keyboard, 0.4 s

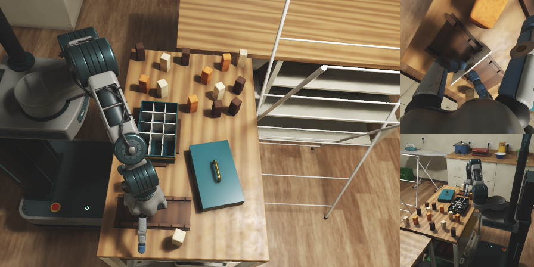R -73 957 266, 0 100 0, 100 0 -2, 15, tips 0 -17 157, 124 0 138, 0 17 157, -124 0 138. Base. Camera 1011, 9 87 49, 100 -10 0

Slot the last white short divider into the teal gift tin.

> d1 f1 x9 thumb 0 10 -1 index 2 0 -2 middle 0 -7 -1 ring -2 0 -2
